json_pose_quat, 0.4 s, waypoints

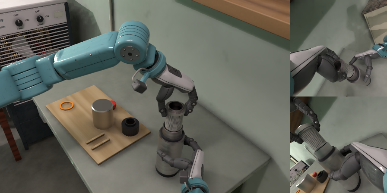R 622 47 104, 1 98 -17, 100 -1 0, 64, tips 15 9 124, 21 88 126, 5 88 125. L 623 51 233, 4 1 -100, -87 50 -3, 37, tips 15 -19 124, 21 -72 125, 4 -71 125. Camera 217 -274 673, 54 58 -61, 75 -65 4
{"right": {"position": [0.622, 0.047, 0.104], "rotation": [0.452, -0.542, -0.541, -0.457], "gripper": 0.064, "thumb": [0.015, 0.009, 0.124], "index": [0.021, 0.088, 0.126], "middle": [0.005, 0.088, 0.125]}, "left": {"position": [0.623, 0.051, 0.233], "rotation": [0.020, -0.500, 0.866, -0.006], "gripper": 0.037, "thumb": [0.015, -0.019, 0.124], "index": [0.021, -0.072, 0.125], "middle": [0.004, -0.071, 0.125]}}

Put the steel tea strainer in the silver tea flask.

{"right": {"position": [0.621, 0.048, 0.105], "gripper": 0.050, "thumb": [0.018, 0.046, 0.116], "index": [0.020, 0.064, 0.123], "middle": [0.004, 0.073, 0.122]}, "left": {"position": [0.623, 0.052, 0.223], "gripper": 0.023, "thumb": [0.017, -0.035, 0.121], "index": [0.020, -0.060, 0.123], "middle": [0.004, -0.065, 0.123]}}
